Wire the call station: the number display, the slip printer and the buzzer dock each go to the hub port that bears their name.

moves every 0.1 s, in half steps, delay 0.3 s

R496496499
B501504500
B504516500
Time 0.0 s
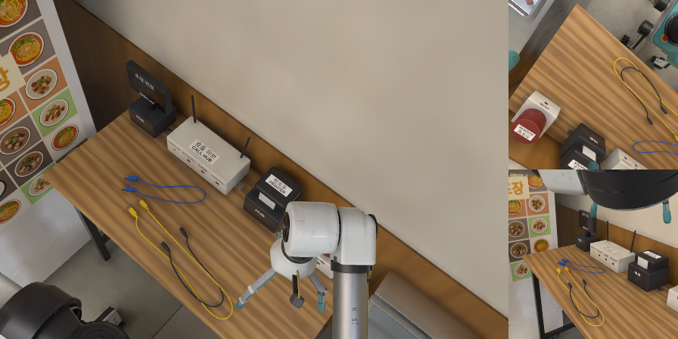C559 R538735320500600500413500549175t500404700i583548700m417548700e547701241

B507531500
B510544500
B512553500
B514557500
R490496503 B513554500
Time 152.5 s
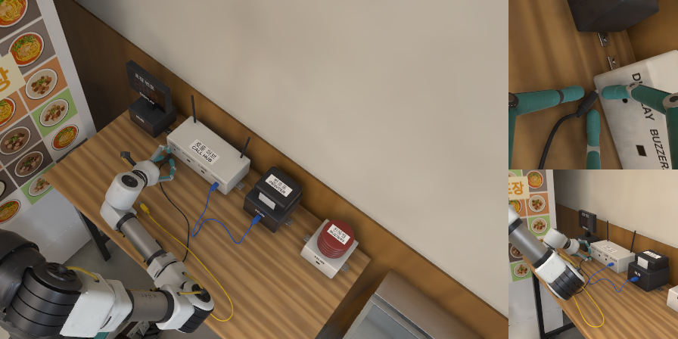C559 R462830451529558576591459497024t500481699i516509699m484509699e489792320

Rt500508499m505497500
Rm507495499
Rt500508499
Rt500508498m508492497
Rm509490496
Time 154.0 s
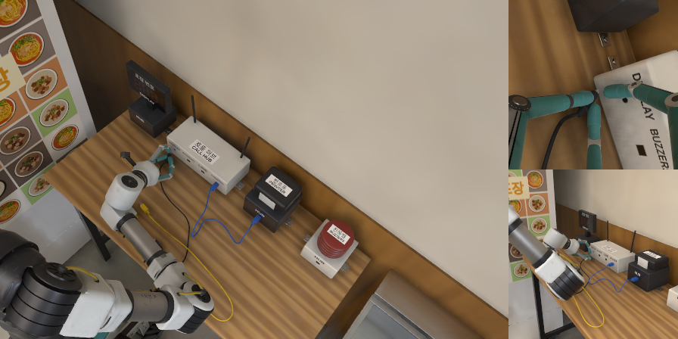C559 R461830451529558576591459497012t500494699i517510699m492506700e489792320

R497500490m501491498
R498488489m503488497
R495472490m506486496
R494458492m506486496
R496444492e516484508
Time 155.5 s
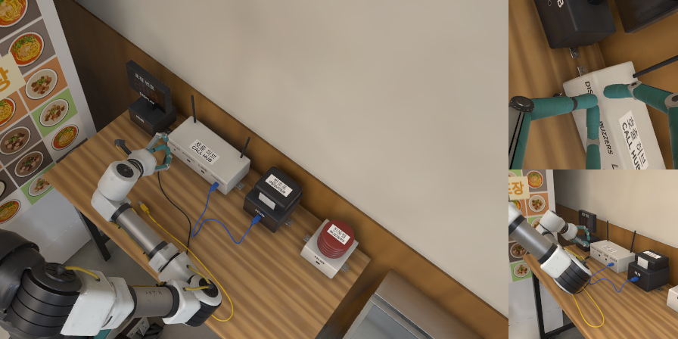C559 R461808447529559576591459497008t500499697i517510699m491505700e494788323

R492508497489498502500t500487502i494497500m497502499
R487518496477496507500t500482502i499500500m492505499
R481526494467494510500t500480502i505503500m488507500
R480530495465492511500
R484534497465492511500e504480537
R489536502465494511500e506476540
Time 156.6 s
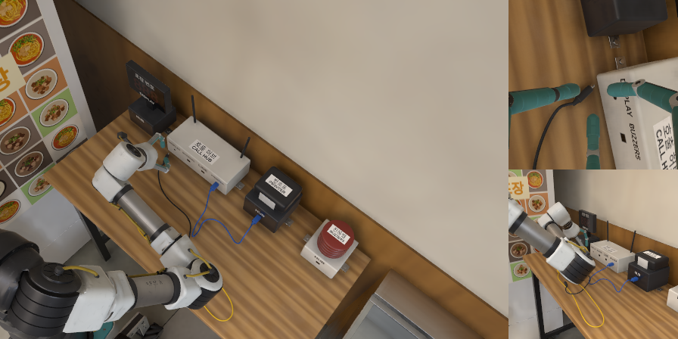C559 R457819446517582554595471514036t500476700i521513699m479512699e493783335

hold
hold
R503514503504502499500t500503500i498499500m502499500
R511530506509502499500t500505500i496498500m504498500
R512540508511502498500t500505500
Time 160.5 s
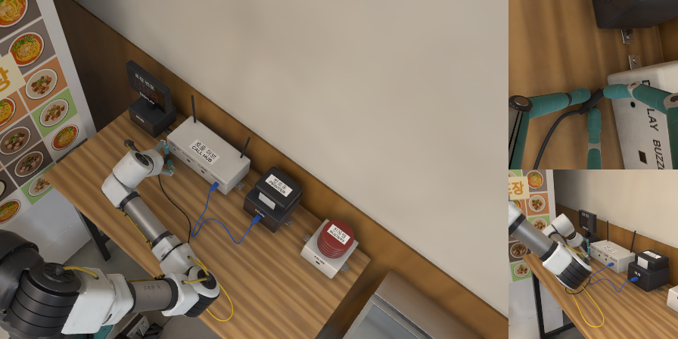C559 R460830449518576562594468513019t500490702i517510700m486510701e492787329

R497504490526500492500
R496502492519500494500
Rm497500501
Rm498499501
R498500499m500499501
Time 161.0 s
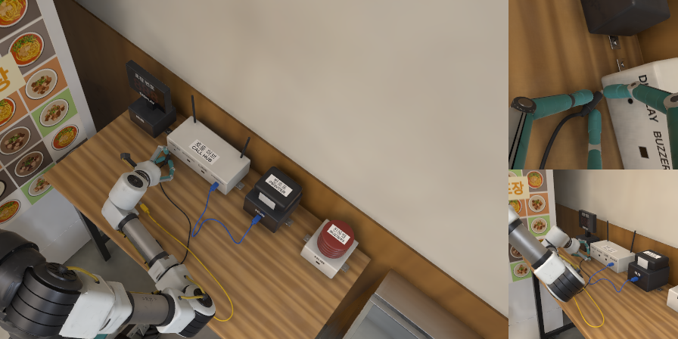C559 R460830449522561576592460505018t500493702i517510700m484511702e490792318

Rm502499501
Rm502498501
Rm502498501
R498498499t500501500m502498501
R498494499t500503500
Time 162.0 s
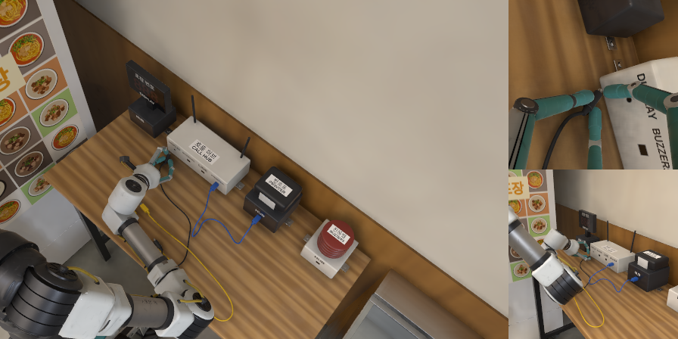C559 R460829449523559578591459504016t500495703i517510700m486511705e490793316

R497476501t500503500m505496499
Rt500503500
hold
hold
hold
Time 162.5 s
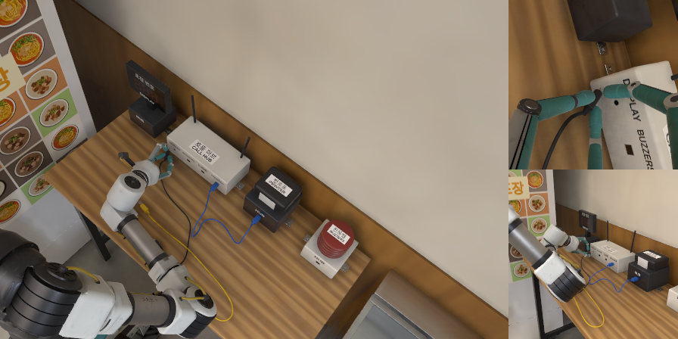C559 R460824449523558578591459504015t500495704i517510700m487511706e491791317

R494478498500502500500
R491458497501506498500
R484448499499518496500
R476450502497530490500e452524566
R470454507495538490500e433530587
R469456511496542488500e421528596
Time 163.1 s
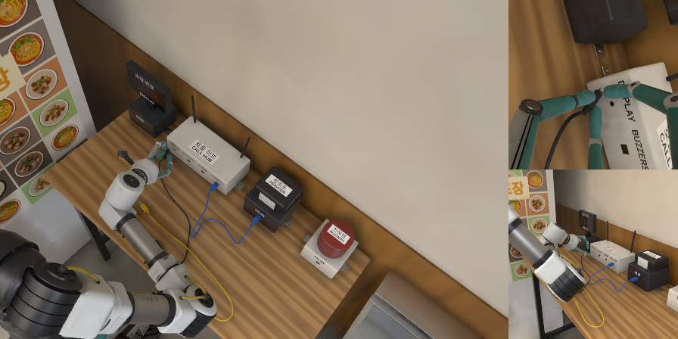C559 R459822449524558578591459503015t500496704i517510700m487511706e491791318

R471458509496544488500e415522596
R475460511496544488500e413514595
R480462514496544488500e415504596
R487466521496544488500e418496593
R496474530496544488500
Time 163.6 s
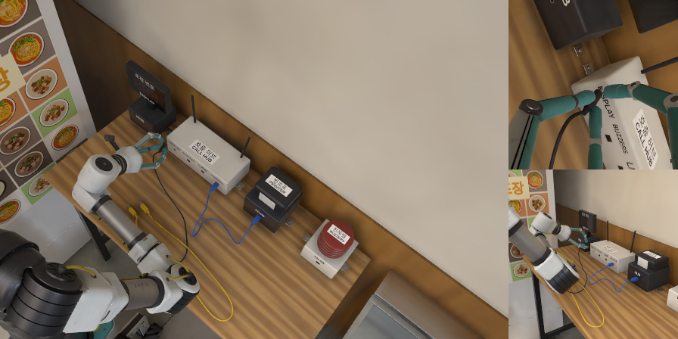C559 R456812450545558568587453482015t500496704i517510700m487511706e478797334

R504484539496544488500e413490582
R511494544496544488500e406492572
R514504545496544488500e402492564
R519508542498540489500e408488553
R519510538497532490500e421486545
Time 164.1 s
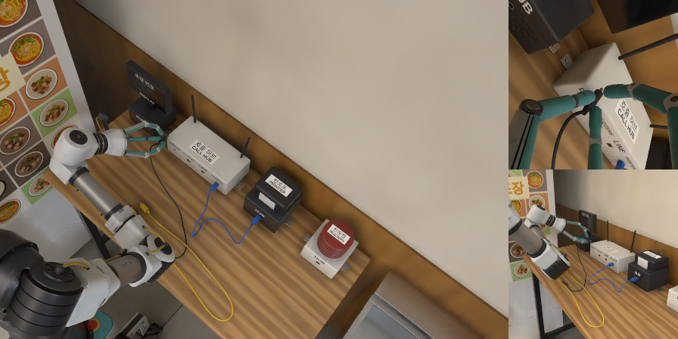C559 R456806454568555548573446458015t500496704i517510700m487511706e460796353

R514506526498520493500e448488529
R506502513499510496500
hold
hold
hold
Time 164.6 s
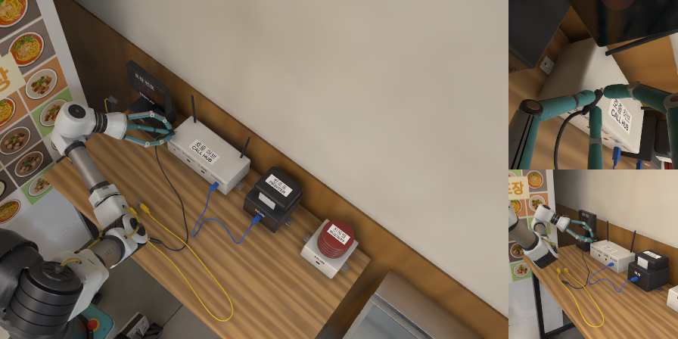C559 R461808461582551525555440442015t500496704i517510700m487511706e441794365

R496500505489492501500e494502500
R497502509479484499500e488504498
R496506507472478495500
R495510503473478491500
R494512500482484492500
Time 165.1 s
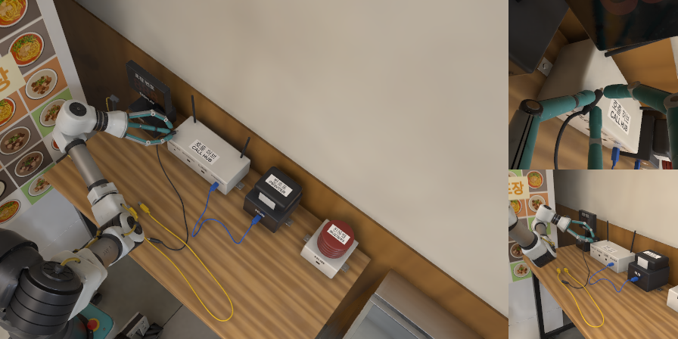C559 R462808462582551525556438445015t500496704i517510700m487511706e441794365

R496512499491490495500
R498510499497496497500
R498508499
R498508499
hold
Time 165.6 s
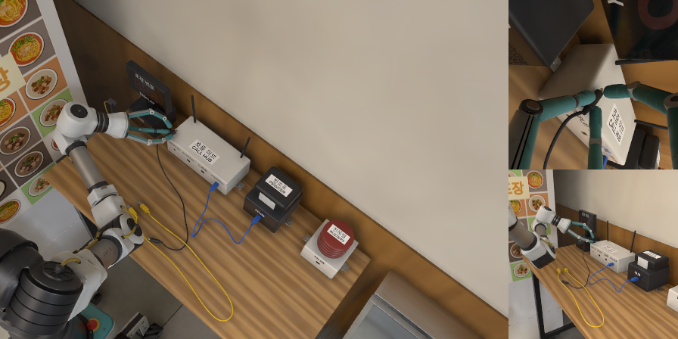C559 R461811462581551528558429461014t500496704i517510700m487512706e441795364

hold
Rt500499501
Rm503493499
hold
R498502499t500499500
R498500499
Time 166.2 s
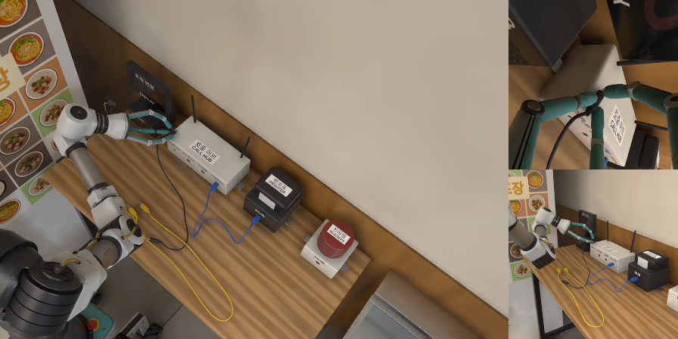C559 R461811463582551528558428461014t500498704i517510700m488513706e441795364

R496498501m504492498
R496500501
R495502503
R496504501t500502500m503493499
R496504501
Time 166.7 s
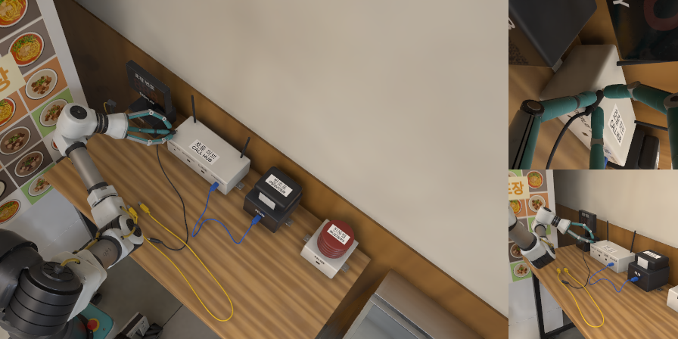C559 R461811463582551528558428461014t500497704i517510700m488513706e441795364

R496504501
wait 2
R496506501493500496500t500502500
R495508503488500492500t500503500
R495508503482500490500
R495508503480500489500t500501500
Rt500499500m504489498
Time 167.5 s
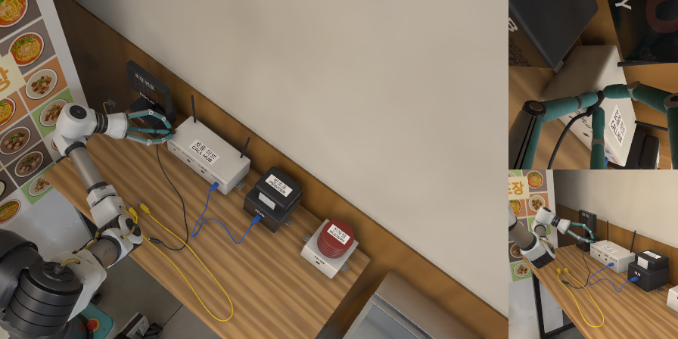C559 R460811463582550527557427462013t500500704i517510700m487515706e440794365

hold
hold
R499504497498500499500
hold
hold
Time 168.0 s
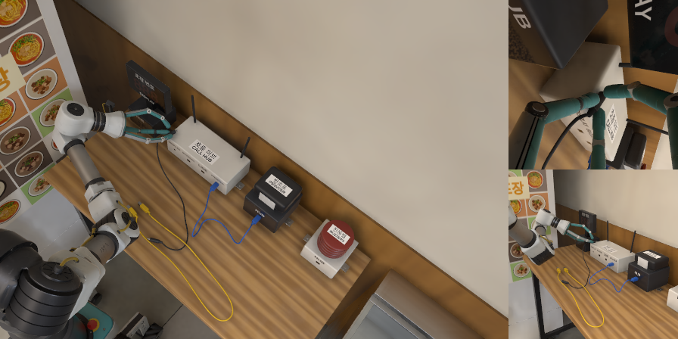C559 R460812463585547522552420470015t500501703i517510700m487516707e438792368

Rt500495499m501489498
Rm501488498
Rt500495499
Rt500495499
Rt500495499m503491498
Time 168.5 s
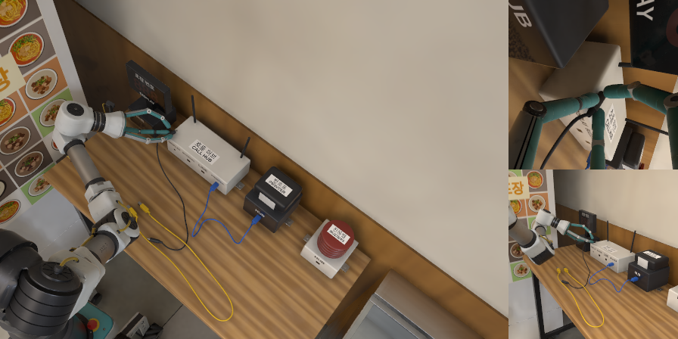C559 R460812463585547522552420470014t500501702i517510700m486515706e438792368

Rt500495499m503491498
R496500501t500496498m502491498
Rt500499498m501490498
Rt500505496
Rt500508497m500491498
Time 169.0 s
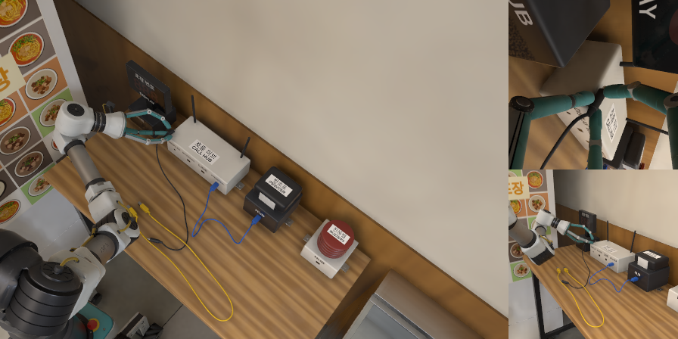C559 R460812463585547522552420470016t500494700i517510700m486511705e438793368

Rt500511497m500491498
Rt500506500
Rt500503501m501490499
Rt500498501m502490498
hold
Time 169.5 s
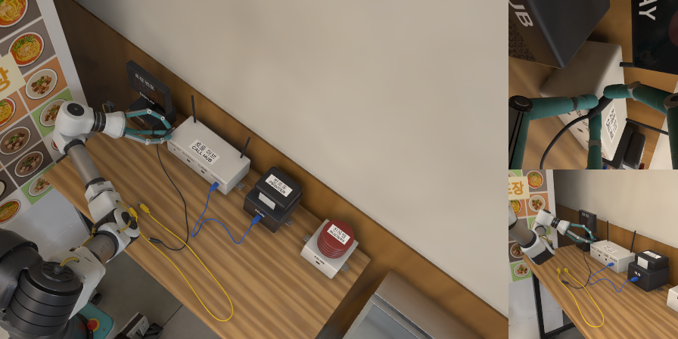C559 R460812463585547522552420470013t500501696i517510700m486510704e438792368

hold
Rt500503500m500492499
Rt500504500
hold
Rt500506498m500491499
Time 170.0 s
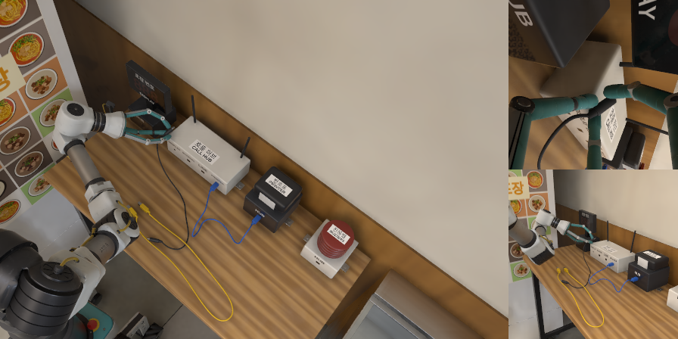C559 R460812463585547522552420470011t500500697i517510700m487509704e438792368

Rm500491498
Rm501490498
hold
Rm500490498
hold
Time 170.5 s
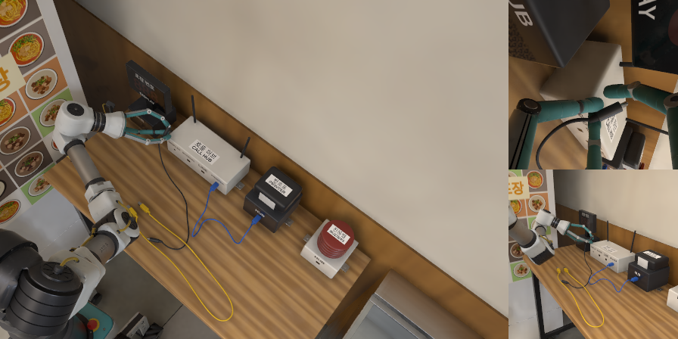C559 R460812463585547522552420470015t500507696i517510700m488509703e438792368

R496498499m500491498
R496490494501498504500
R494482487501498509500m499492499
R491476476502498520500m500492499
R489476465502500530500m500494498e498520476
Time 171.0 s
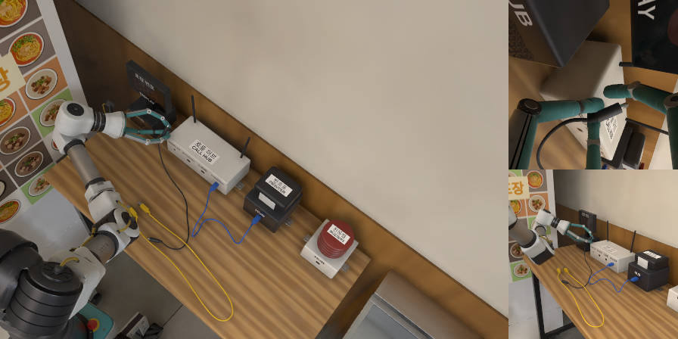C559 R460812463585547522552420470013t500507695i517510700m489505702e438793367

R484476452504500539500m501496498e482530465
R483482446504498544500e466536457
R484484442504498544500e458536456
R490492442502496543500
R493502441501490540500
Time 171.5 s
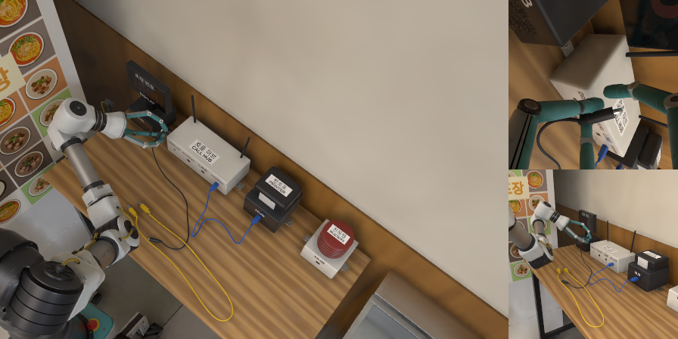C559 R457809457575562524566432470013t500507695i517510700m489496699e438796364

R494512443499482535500
R494522443498472531500
R495530447497466527500
R496538454497462527500
R500544462498462525500
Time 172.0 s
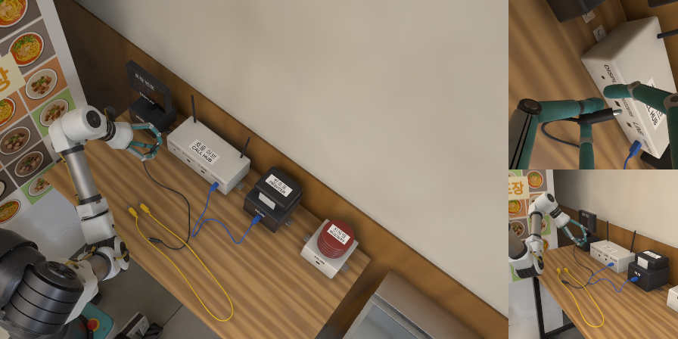C559 R454811444549582531587457477013t500508695i517510700m489496699e433805351

R501550471498460525500
R501552477497464522500e531518441
R499548483499474516500
R498540489499484510500
hold
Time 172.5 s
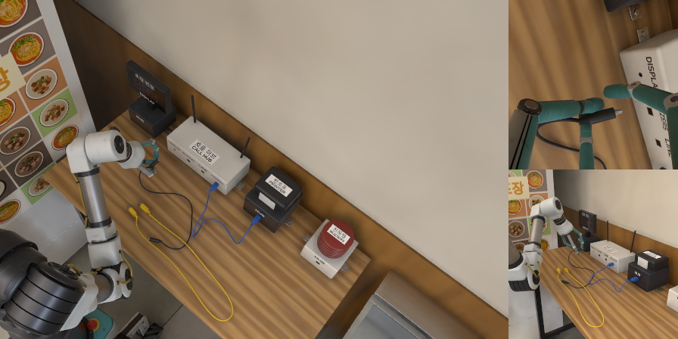C559 R452820438526588539596472501013t500508695i517510700m489496699e436810339

hold
R498502499
hold
hold
hold
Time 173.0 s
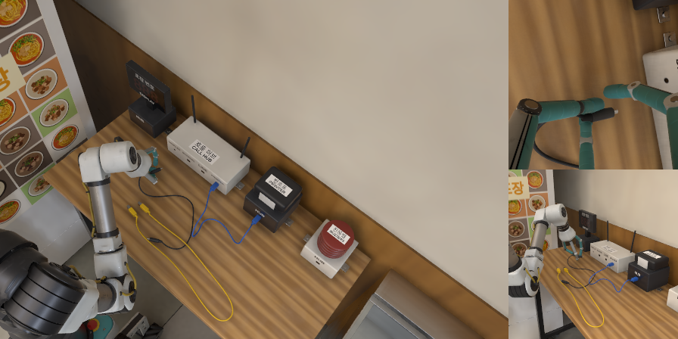C559 R452827436516590540597478510013t500508695i517510700m489496699e439812332

hold
hold
hold
hold
hold
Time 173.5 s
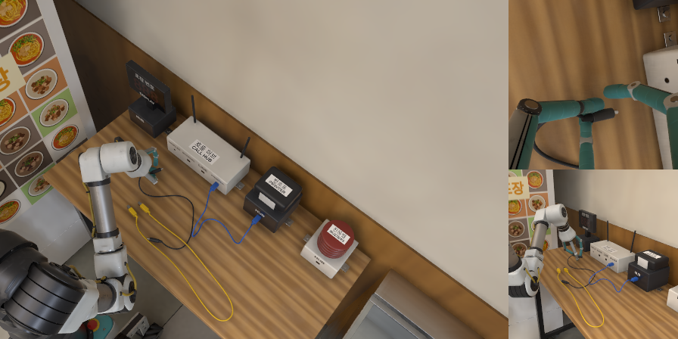C559 R452827436516590540597478510013t500508695i517510700m489496699e439812332

hold
hold
hold
hold
hold
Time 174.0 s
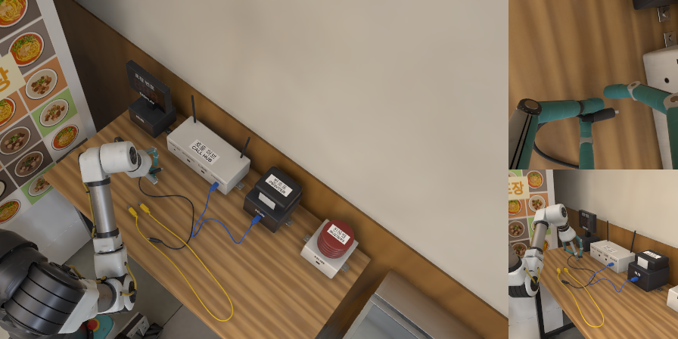C559 R452827436516590540597478510013t500508695i517510700m489496699e439812332

hold
hold
hold
hold
hold
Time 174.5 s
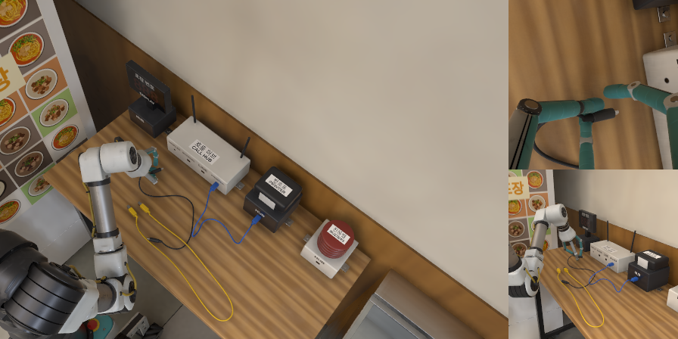C559 R452827436516590540597478510013t500508695i517510700m489496699e439812332

hold
hold
hold
hold
hold
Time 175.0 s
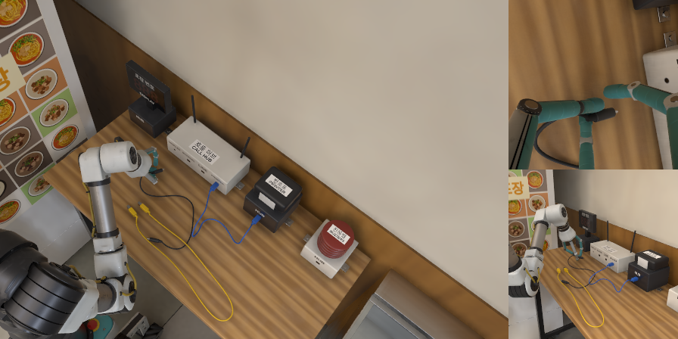C559 R452827436516590540597478510013t500508695i517510700m489496699e439812332

R498502499
R499506497
R499510497
R499508497
hold
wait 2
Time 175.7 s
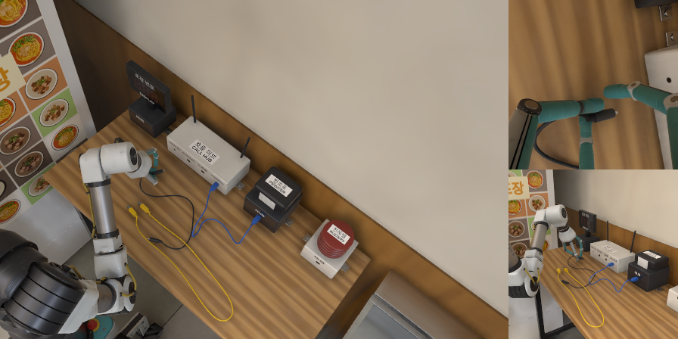C559 R452828436516590540597478510013t500508695i517510700m489496699e439812331

Rt500494502i505503500m502507499
Rt500493502i506503501m501507500
Rt500493502i506503501m501508501
Rt500493502i506503501m501505501
Rt500493502i505503500
